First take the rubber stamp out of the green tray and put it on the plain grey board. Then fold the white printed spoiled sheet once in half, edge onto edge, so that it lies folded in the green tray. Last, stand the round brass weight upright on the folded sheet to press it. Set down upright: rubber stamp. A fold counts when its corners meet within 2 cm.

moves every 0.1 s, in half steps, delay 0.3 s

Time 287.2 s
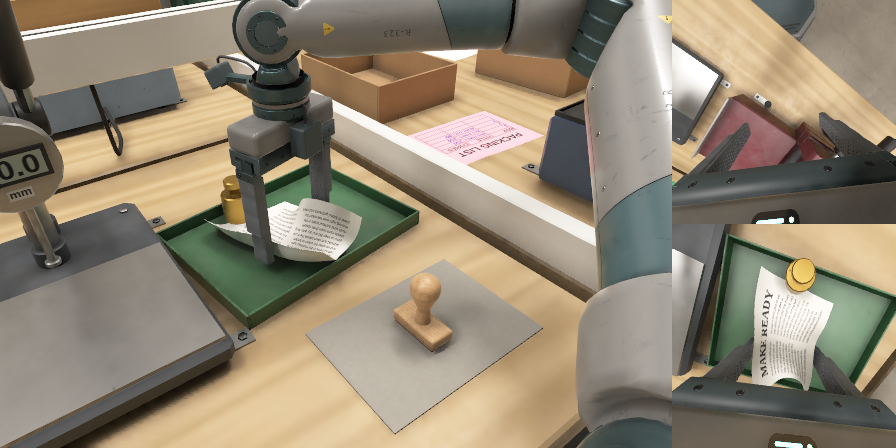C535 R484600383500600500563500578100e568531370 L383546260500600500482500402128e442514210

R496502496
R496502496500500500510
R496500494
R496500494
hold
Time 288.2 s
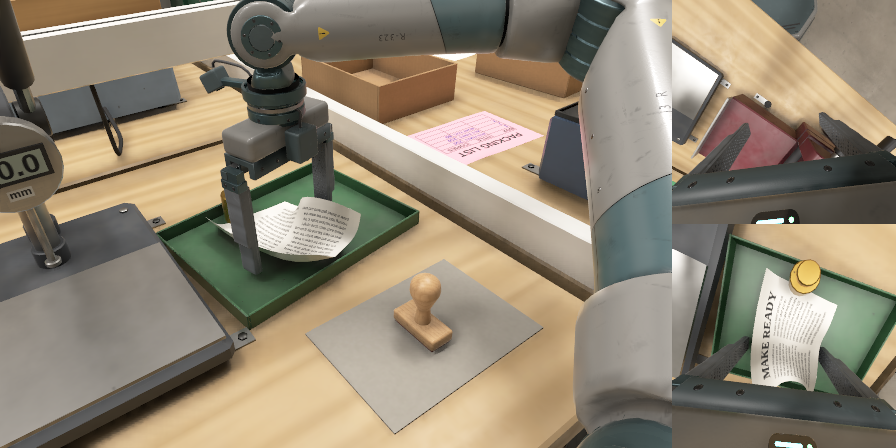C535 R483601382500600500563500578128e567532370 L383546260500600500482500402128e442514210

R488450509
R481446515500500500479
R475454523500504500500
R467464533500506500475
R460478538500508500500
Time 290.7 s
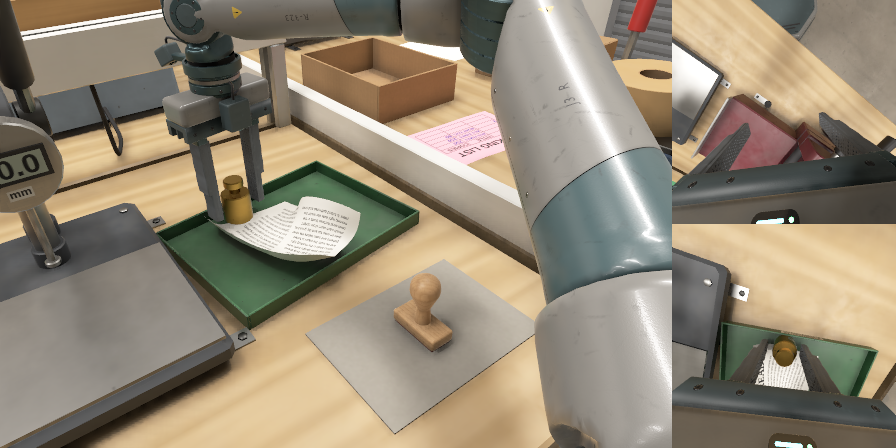C535 R462599402500600500572500570060e543528373 L383546261500600500482500402128e442514210

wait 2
R502478498
R502458498
R502434498
R504416496
R514412501e498474490
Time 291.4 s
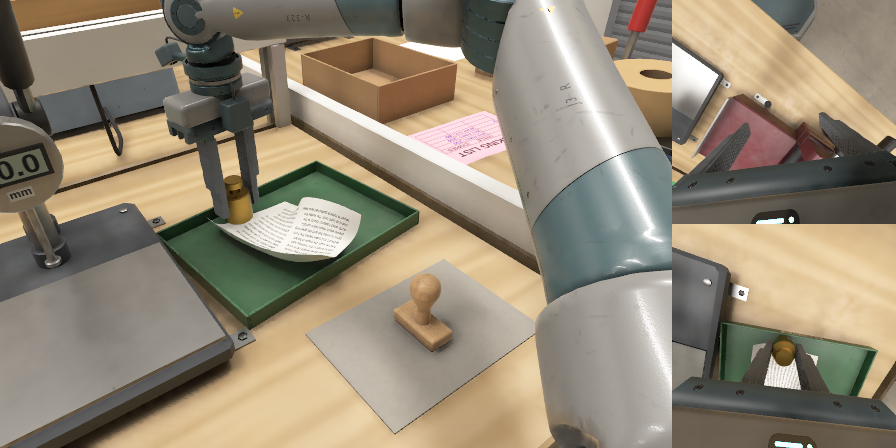C535 R463599402500600500572500570041e543528373 L383546261500600500482500402128e442514210

R530420509500502500500e508484492
R547442518
R565466527
R575482531500502500500
R579490531
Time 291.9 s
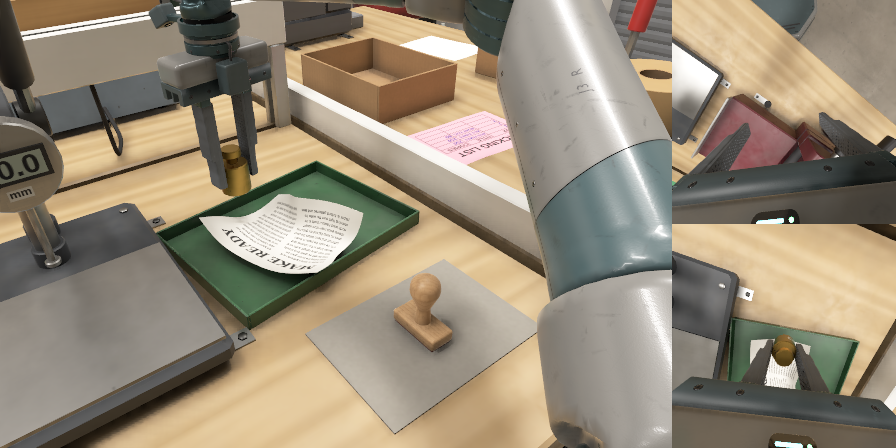C535 R464586403500600501572500570041e544523371 L383546260500600500482500402128e442514210

R581492532500504500500
R581494532
R581498530500504498500e548524500
R579504527e546504492
R571520515e549498488
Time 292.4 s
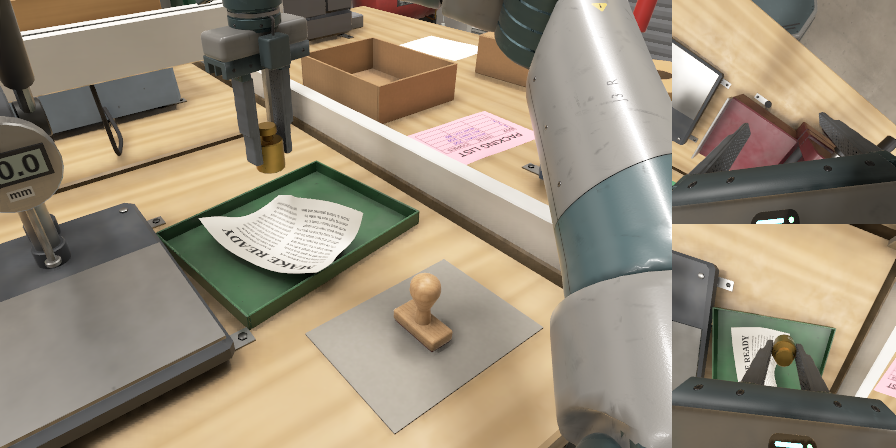C535 R477583409499600500573501568041e554528372 L383546261500600500482500402128e442514211

R562536503
R549548488
R535548483
R521532485
hold
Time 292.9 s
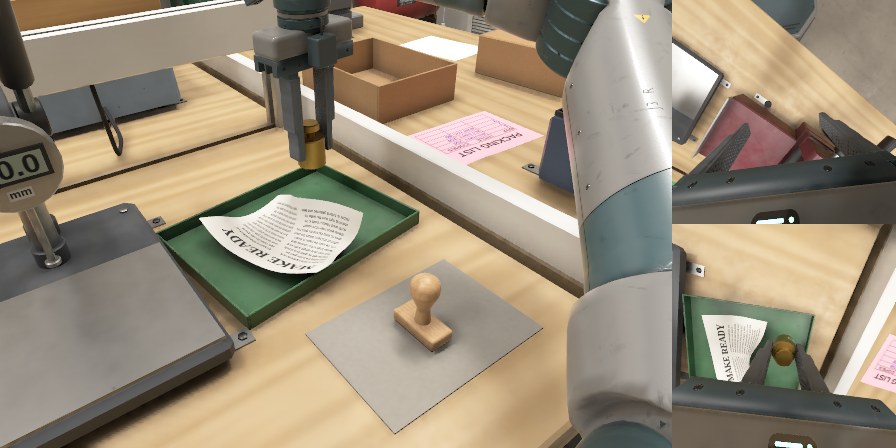C535 R491585414500600500574500567041e564531371 L383546261500600500482500402128e442514210

hold
hold
hold
R502504496
R502512496
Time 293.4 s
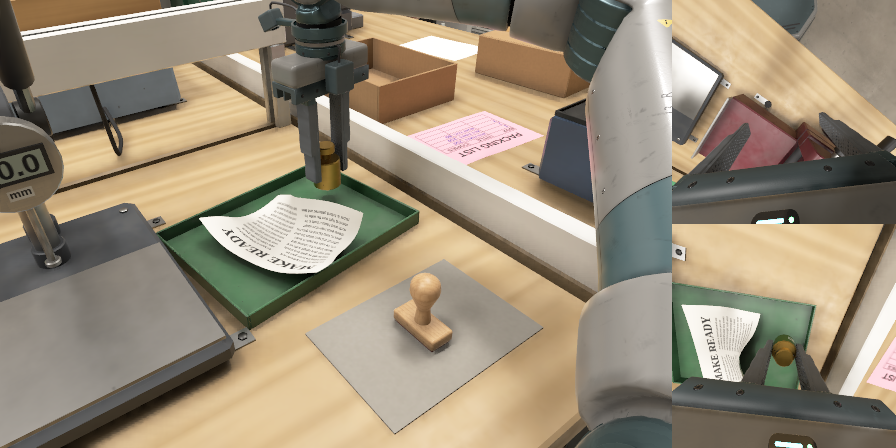C535 R495593412500600500574500567041e569532370 L383546261500600500482500402128e442515211

R502522496
R502524496
R502524498
R502520498
R502514498
hold
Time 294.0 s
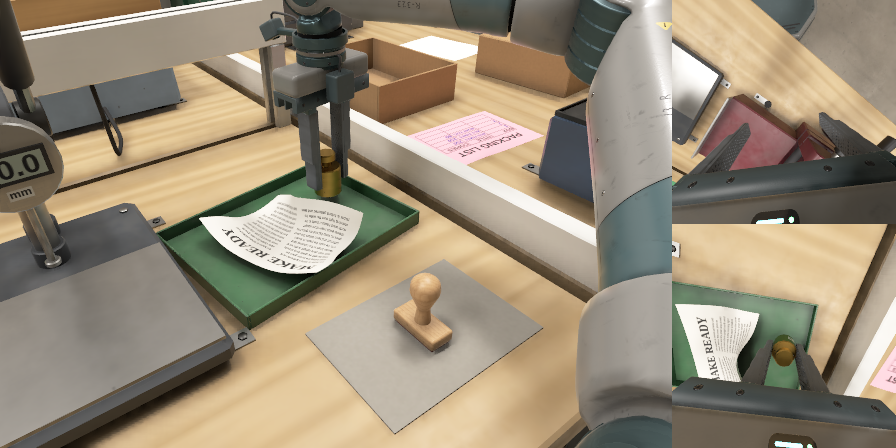C535 R495597412500600500574500567041e570533370 L383546261500600500482500402128e442514211

hold
hold
R502498496500500500516
hold
hold
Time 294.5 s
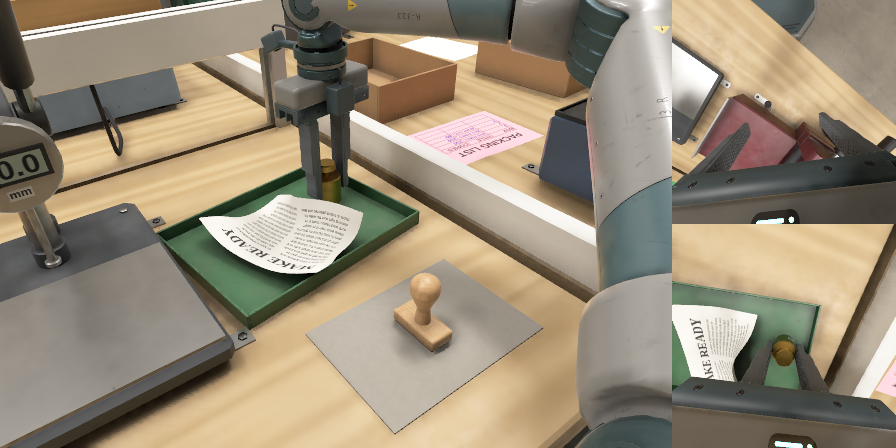C535 R495599412500600500574500567041e570533370 L383546261500600500482500402128e442514210

hold
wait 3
R502482498
R502464498
R502440498
R502426496502500500503
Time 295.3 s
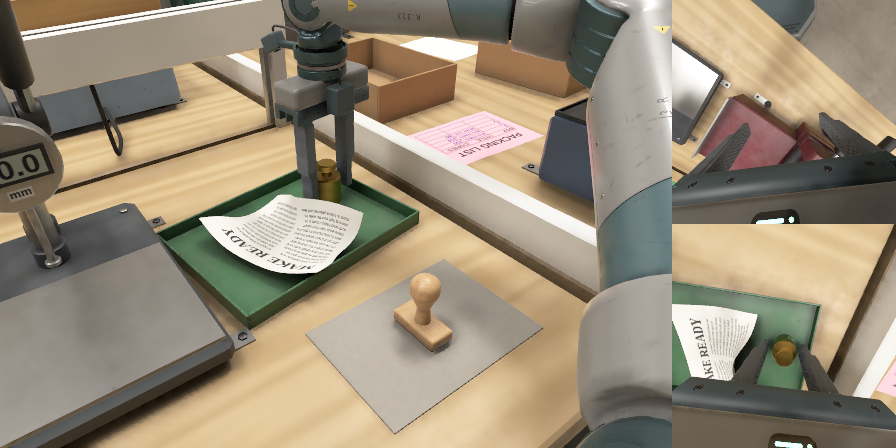C535 R495599412500600500574500567057e570533370 L383546260500600500482500402128e442514211

R501418488
R497420476500498500515
R490434456500496500500
R487452437500492500516
R483468423500490500500e506490494
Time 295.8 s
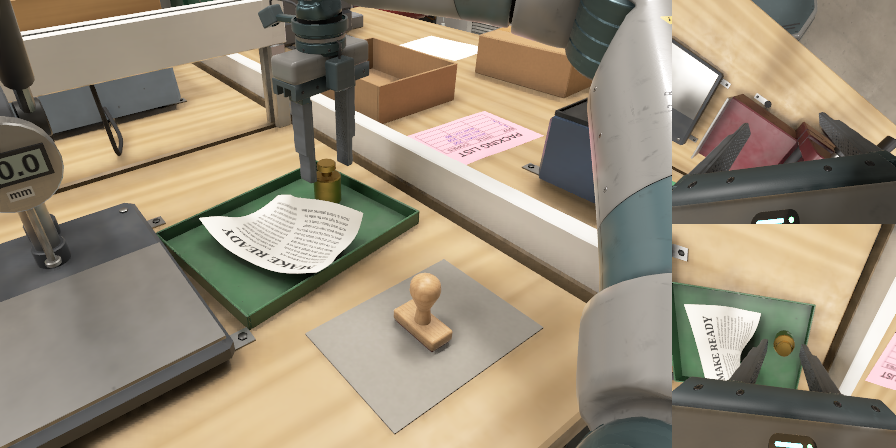C535 R495590412500600500574500567060e569530369 L383546261500600500482500402128e442514211

R482478415500490500515
R480486413500490500500
R478494413498488500515
R476502413498488502500
R476510417498486502508
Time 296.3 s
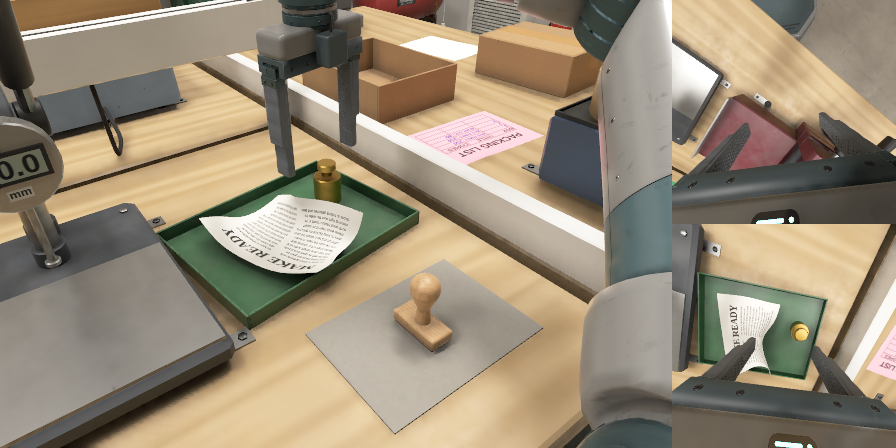C535 R492580401500600501571499570105e570526367 L383546260500600500482500402128e442514210

R479512427500488502500
R483512439500490500500
R490508460
R495504476
hold
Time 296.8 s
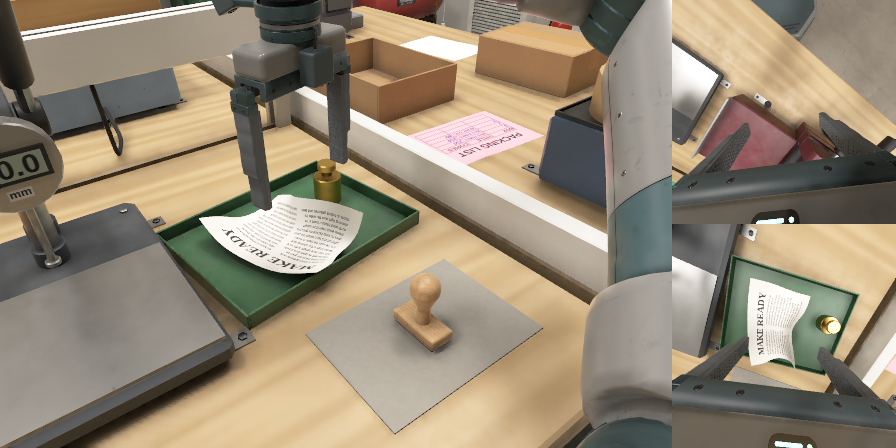C535 R487581384500600501564499576128e570525367 L383546260500600500482500402128e442514210

hold
hold
R494504500502498498500
R486510503504498496500
R478516505506496494500
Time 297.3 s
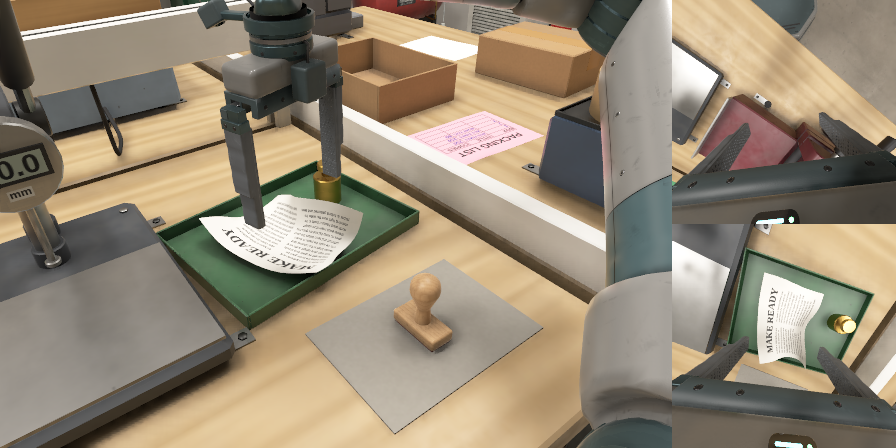C535 R486583380500600501563499578128e570525367 L383546261500600500482500402128e442514210

R474520507508496494500
R474522507508496494500
R474524505508496494500
R478526505510496494500
R482528503510498494500
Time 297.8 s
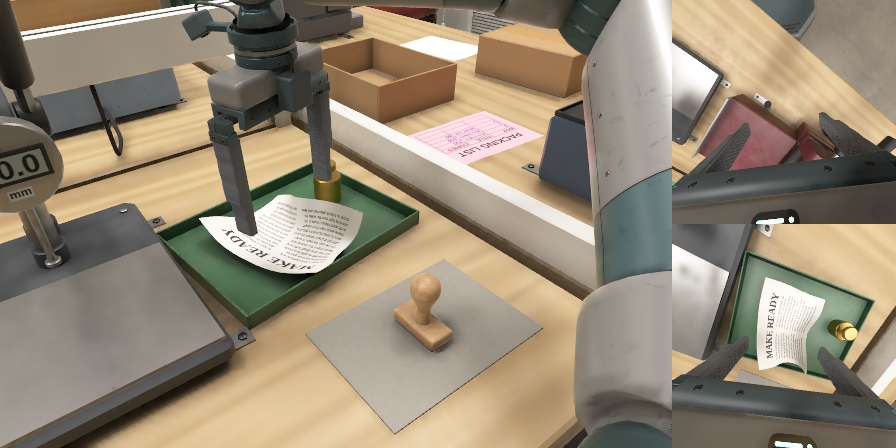C535 R482586382504600504561494579128e564525368 L383546260500600500482500402128e442514210

R486530501510498492500
R492532502510500492500
R494534498510500492500
R496536498510500492500
R496534496510500494500
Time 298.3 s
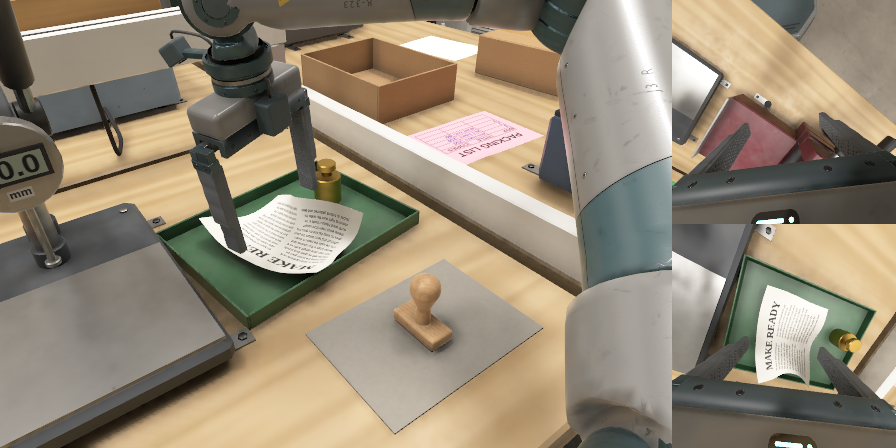C535 R479591383508599510560487579128e559524369 L383546261500600500482500402128e442514210

R498530496510500494500
R500520494
hold
hold
hold
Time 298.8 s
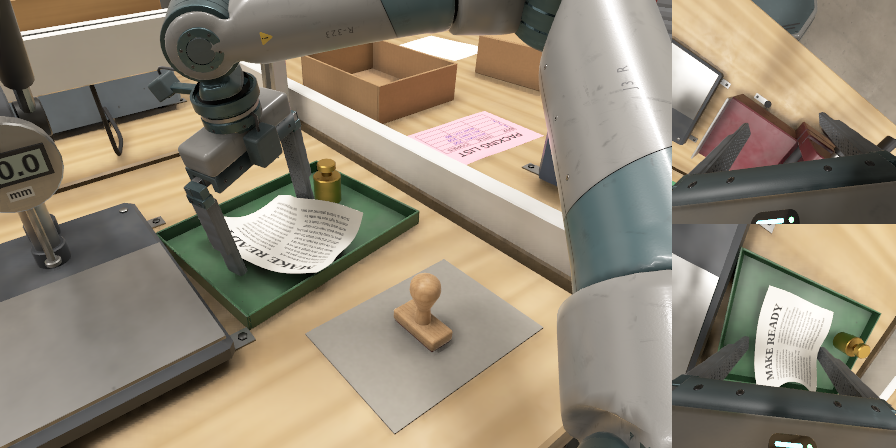C535 R477598382513598517559479578128e554523370 L383546261500600500482500402128e442514210

hold
R502498498500500500496
R502500500498500502492
R504502502496500504500
R504502502494500504496
R506502502494500504500
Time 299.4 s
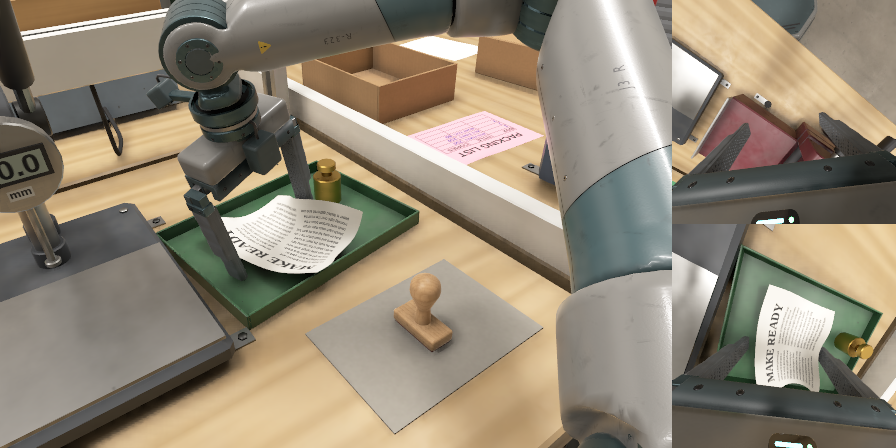C535 R477599382513598518559478578120e553523370 L383546260500600500482500402128e442514210

R506500502494500504491
R506498502496500506500
R504494502494500506495
R502492500494500508500
R502492498490500508494e512524507
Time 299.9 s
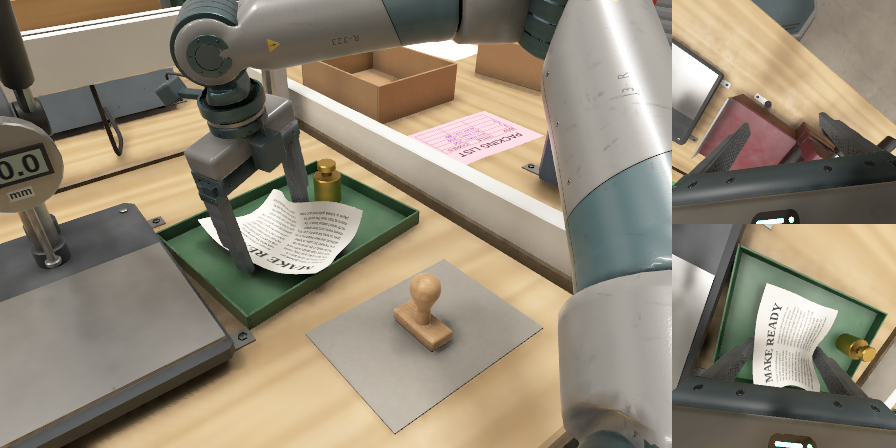C535 R478600383511598514559482579107e555525371 L383546261500600500482500402128e442514210

R502490498490500508500e514526507
R502490498488500507494 Le500506506
R502490498488500509500
R502490498488500509500
hold
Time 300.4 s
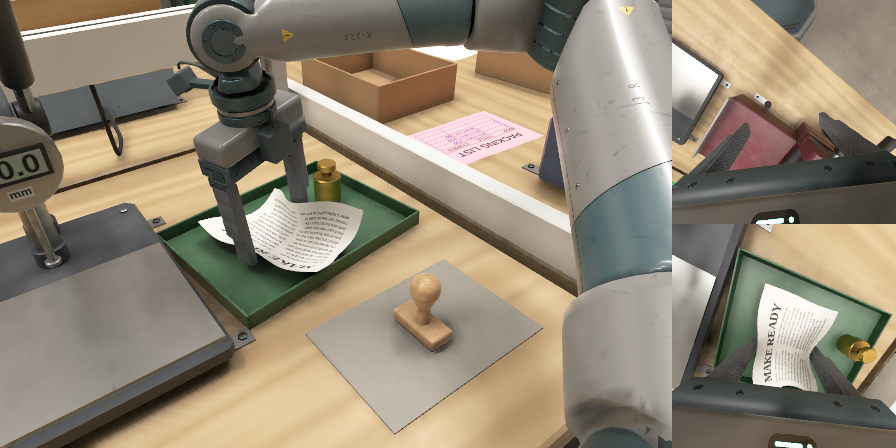C535 R478599383506599508560490579090e559529371 L383546260500600500482500402128e442514211

hold
R502498498498500502500
hold
hold
hold
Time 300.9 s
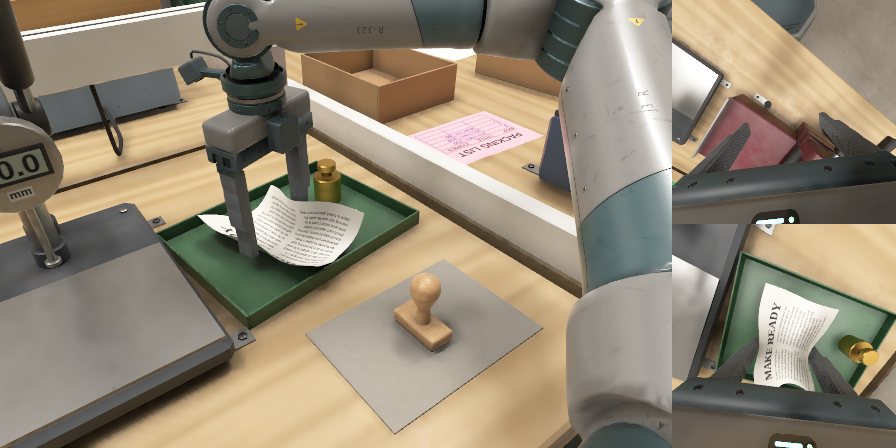C535 R478598384501600502560498580090e562532372 L383546261500600500482500402128e442514210

R502500498
R500504498
R500506498
R500508498
R502506498500500502500
R502506498
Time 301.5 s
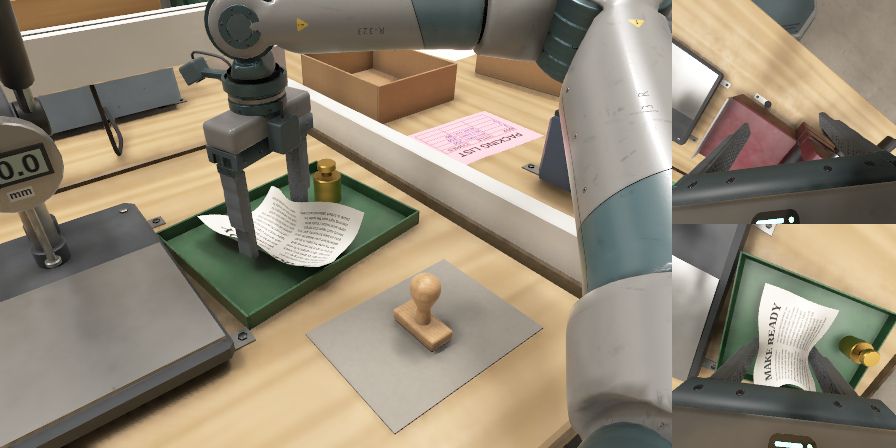C535 R478598384501600501560498580090e562532372 L383546260500600500482500402128e442514210

R502506498
R500508500
R500508500498500500500
R500508500
R500508498
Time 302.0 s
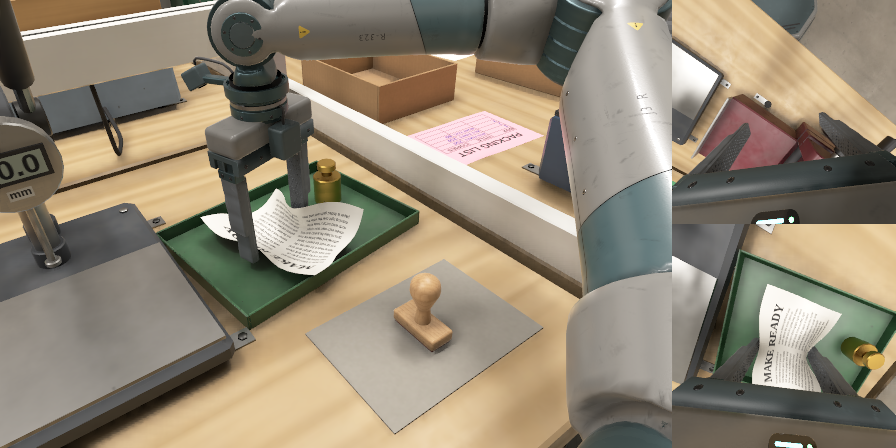C535 R478600384500600501560499580090e563533372 L383546260500600500482500402128e442514210

R500506498500500502490
hold
R500498500500500502490
R500492500500500500490
R498490500500500500490
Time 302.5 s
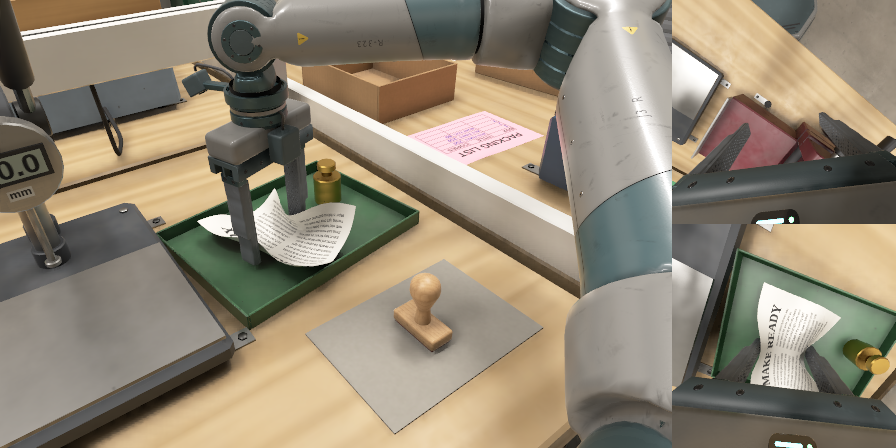C535 R478602384500600500560500580080e562534372 L383546261500600500482500402128e442514210

R498488500500500500490
hold
R500492498
R502494498
hold
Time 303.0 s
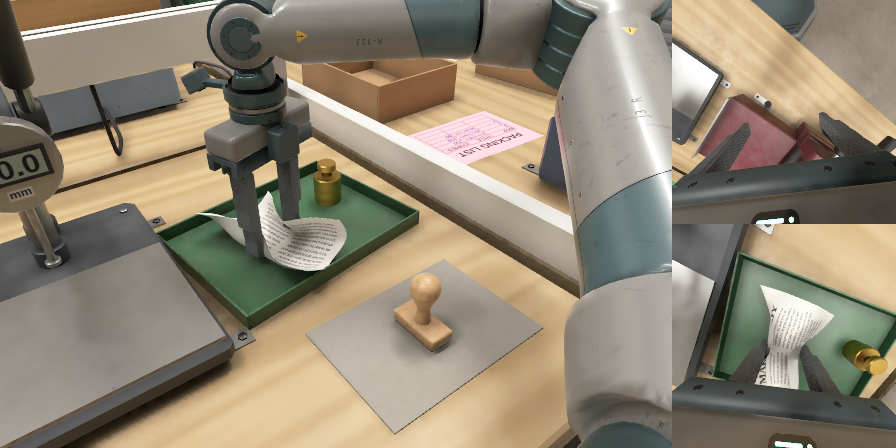C535 R477601384500600500560500580060e562534373 L383546260500600500482500402128e442514210

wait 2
R502492498
R502486498500500500503
R502482498
R502480498
R502478498
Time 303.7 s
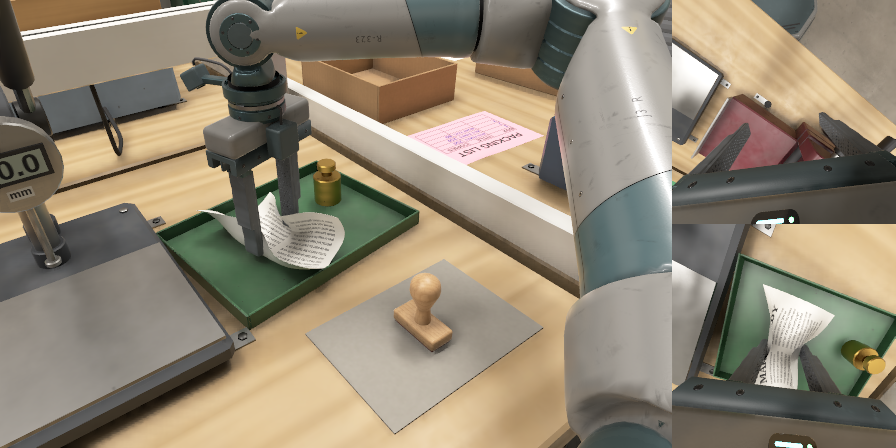C535 R477600384500600500560500580060e562534372 L383546260500600500482500402128e442514210

R502478498500500500503
R502478496
R502480496
R502484498
hold
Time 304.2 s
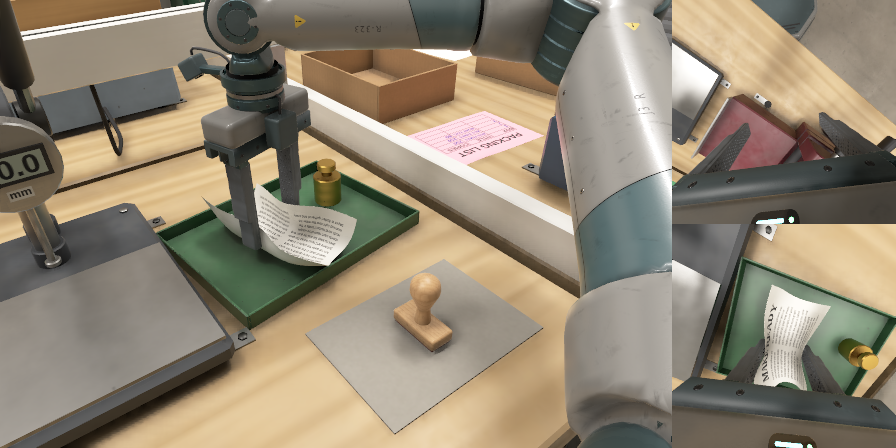C535 R477597384500600500560500580066e562533372 L383546260500600500482500402128e442514210

R502494498
hold
hold
hold
hold
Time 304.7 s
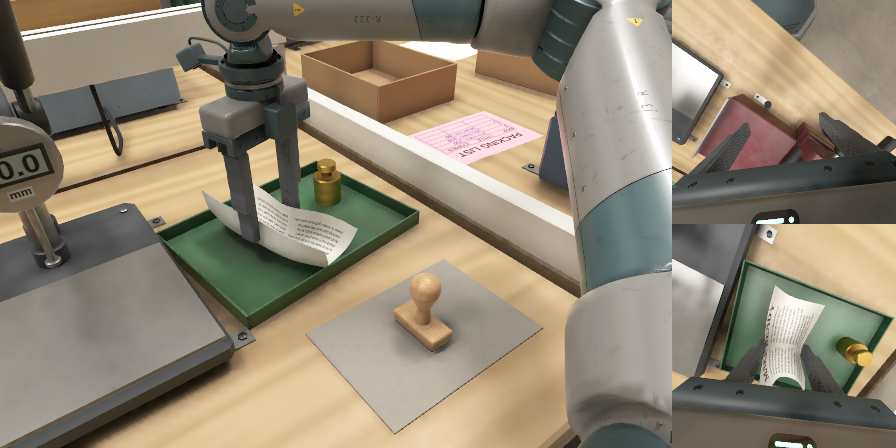C535 R477595384500600500560500580066e561532372 L383546260500600500482500402128e442514210

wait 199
R502500498500500500508
R502502498500500500516
R502506498
R502506498502500500509
R502506498
R502506498502500500508
R502506498
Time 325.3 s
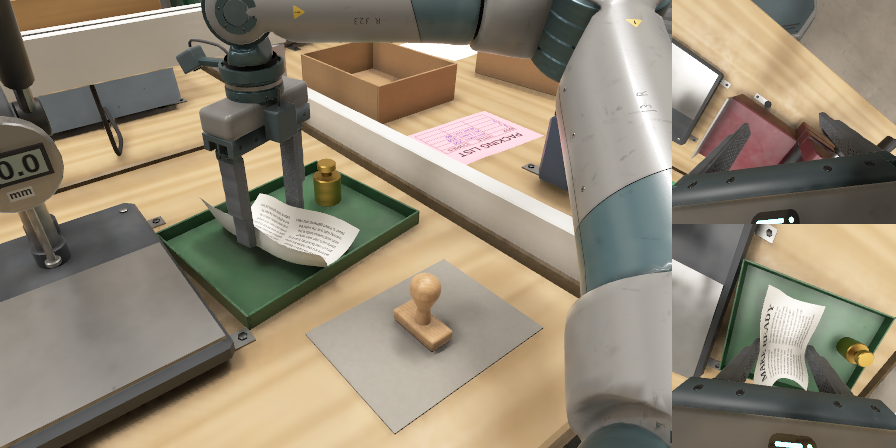C535 R477596384500600500560500580091e561532372 L383546261500600500482500402128e442514210

R500506496500500500512
R500506496
R502506496500500500515
R502506498
R502504498
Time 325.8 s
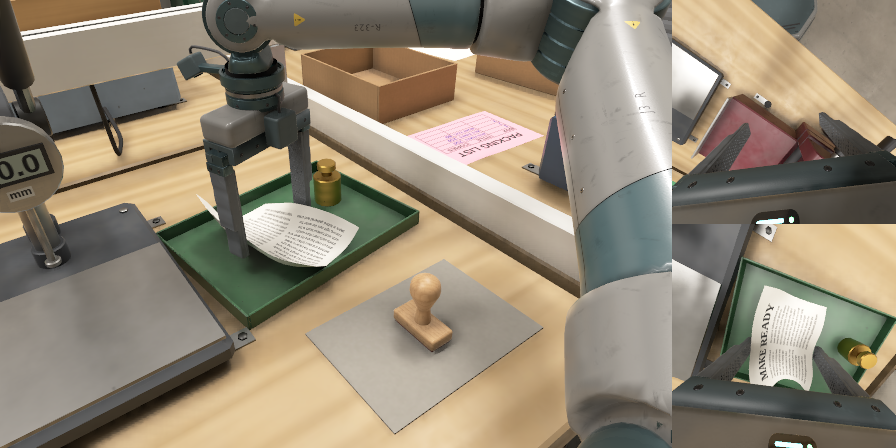C535 R477597384500600501560499580111e561532372 L383546260500600500482500402128e442514210

R502502498
hold
hold
R502498498
hold
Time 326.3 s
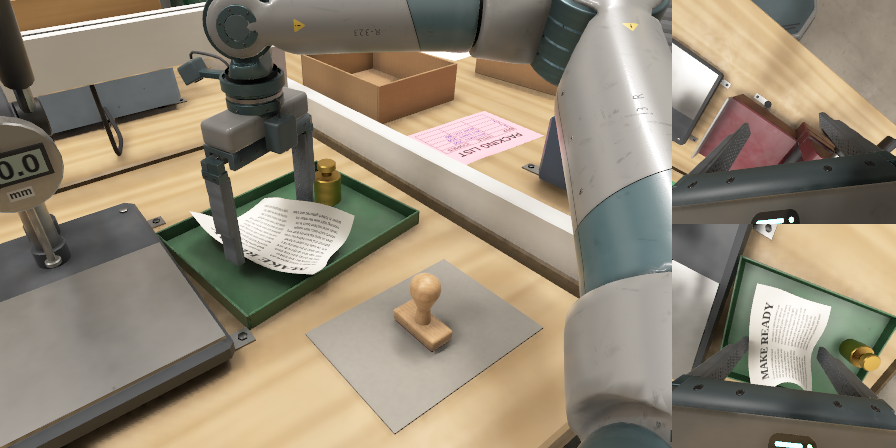C535 R477599384500600500560499580126e561533372 L383546261500600500482500402128e442514210

hold
R502482498
R502462498
R502442498
R502430498
R506432502500502500500
R508442504500506500497
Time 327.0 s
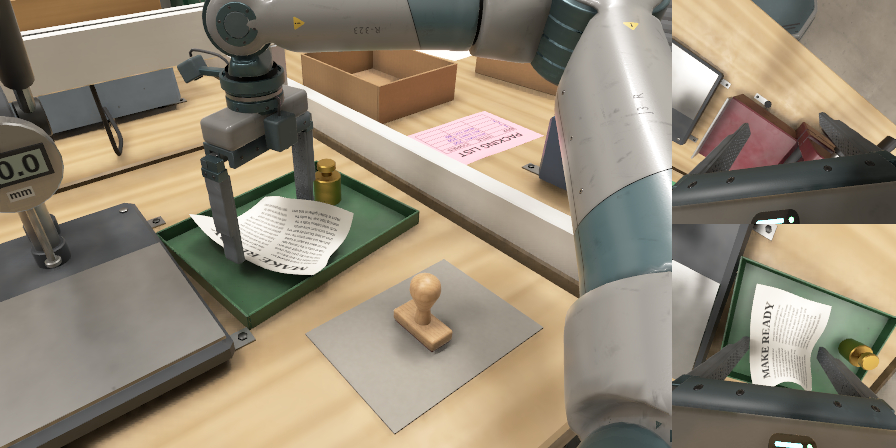C535 R477597384500600500560499580126e561532372 L383546261500600500482500402128e442514210

R512458509500520500500
R512472511500534500496
R511484513500544498500
R511488513500550498495
R513494513500550498500
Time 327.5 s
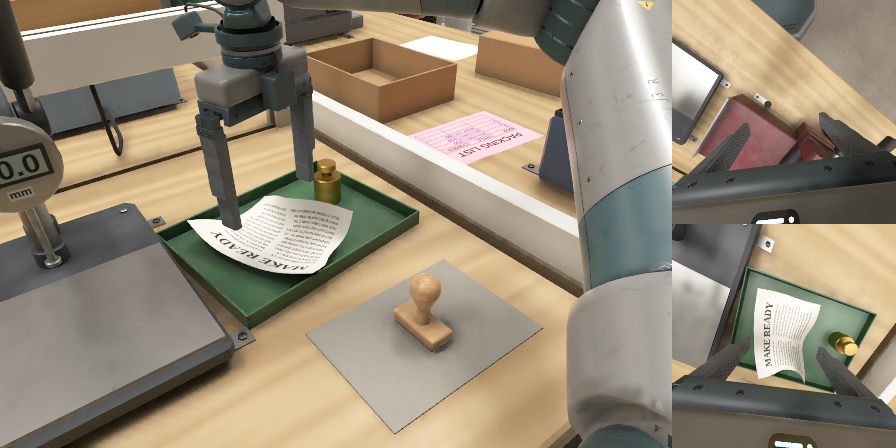C535 R478586385500600500563499578123e561527370 L383546260500600500482500402128e442514210

R513494513500552498496
R513496513500552498500e496488496
R515496513500552498495e496488496
R513498513500552498500e494488496
R513496513502552498496e494486494
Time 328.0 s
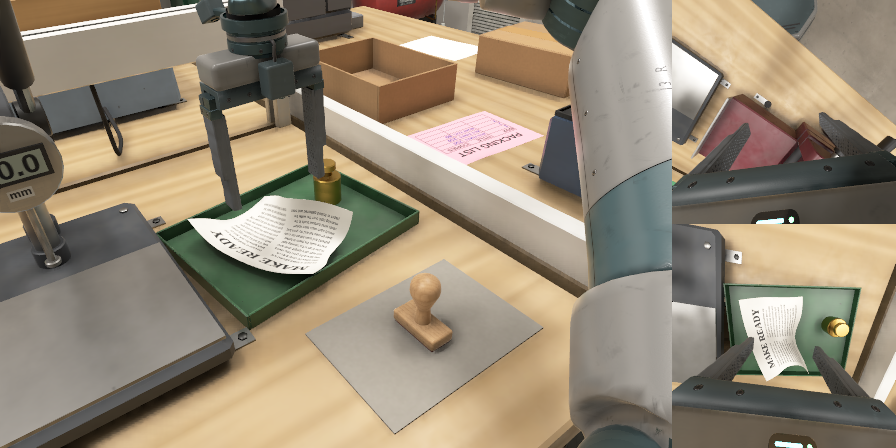C535 R480584388501600500586499552110e562522368 L383546260500600500482500402128e442514210

R513496513502552496500 Le502510510
R513496513500550496496
R513496513500550498500
R513496513500550498495
R513498513502552498500
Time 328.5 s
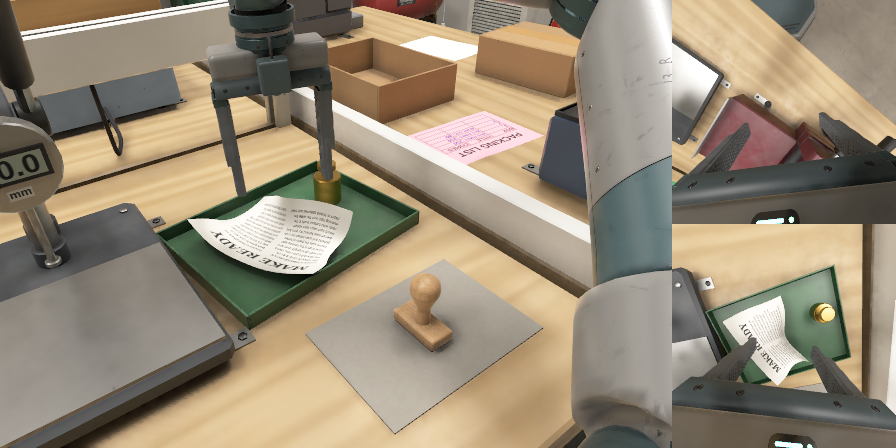C535 R482584391503600499597497522101e562520367 L383546261500600500482500402128e442514211

R513498513500552498496
R513496513500552498500
R513496515500552498496
R513496515500552498500
R513496513502550496495
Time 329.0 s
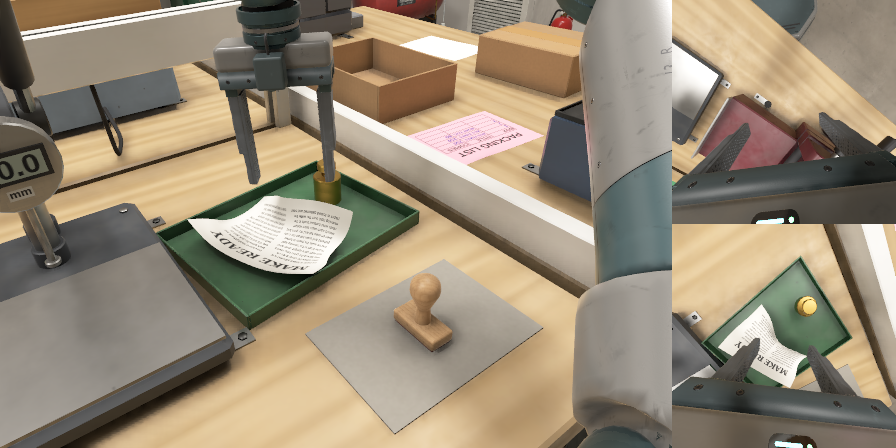C535 R484584394504600498599495485088e561515365 L383546260500600500482500402128e442514210

R513498513502550496500
R512500511500552498496
R511502513500552498500
R511506513500550498500
R513516513500540496500
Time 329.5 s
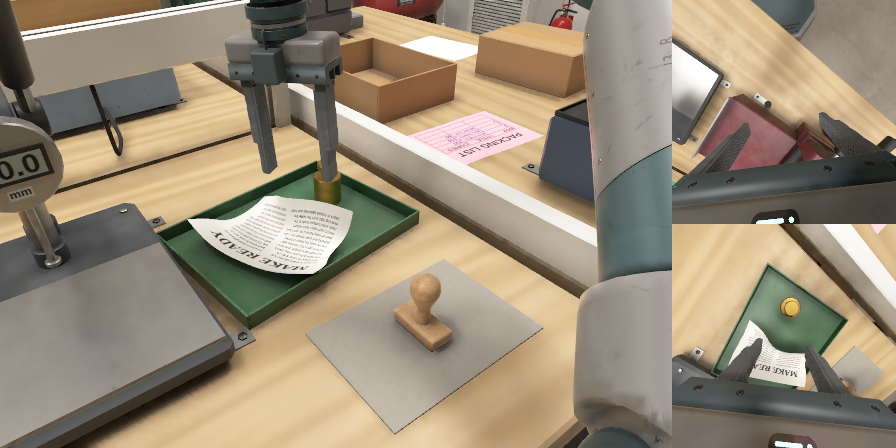C535 R487583397505600497589494455079e561512363 L383546260500600500482500402128e442514210

R511530513498528496500
R510548508496516494500
R506562502494508494500
R504564500494502494500e481540525
R504558498494500494500 Le500506504
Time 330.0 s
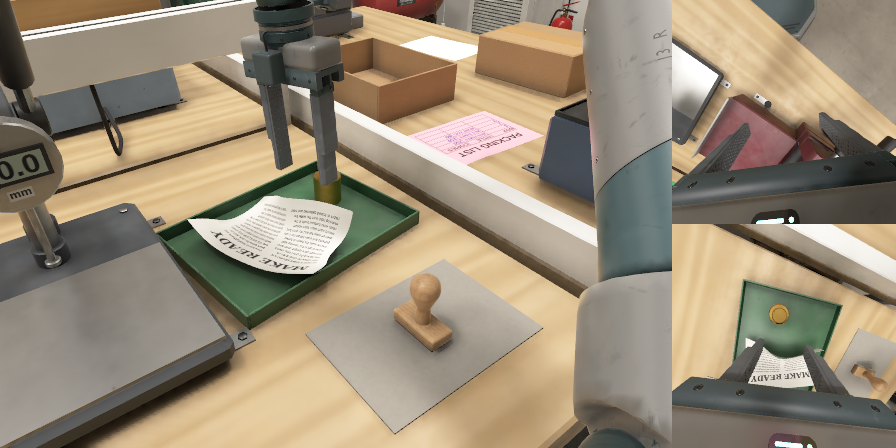C535 R488586400506600495571492431075e559511362 L383546260500600500482500402128e442514210

R502538498
R502520498
hold
R502500496
hold
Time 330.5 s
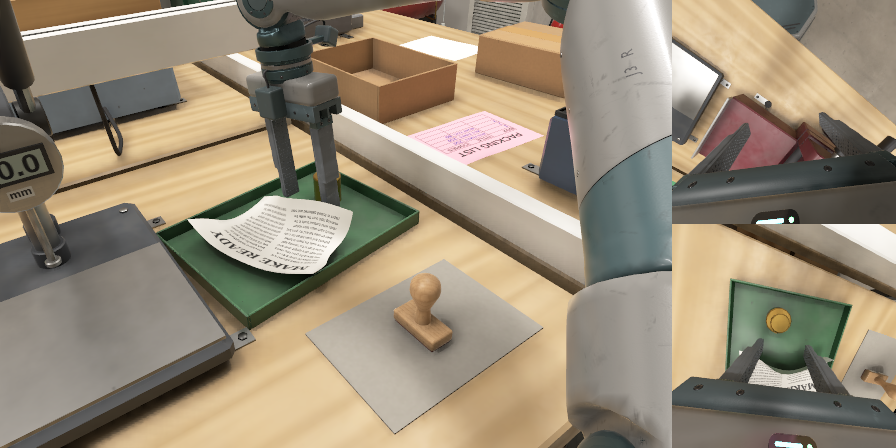C535 R489597401510599490569486429075e557516366 L383546261500600500482500402128e442515211

hold
R496498492
R491498488
R485498481500502500500
R483498479500504500500
R483498477500508500500
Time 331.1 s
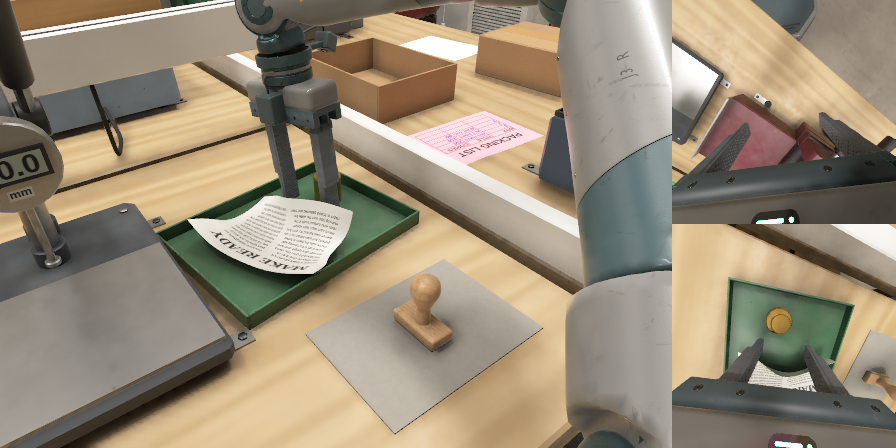C535 R489598401510599490569486429075e556517366 L383546261500600500482500402128e442514210

R483498477500510500500
R485498477500514500497
R485496475500514500509
R483496475500516502500
R483496475500516502500
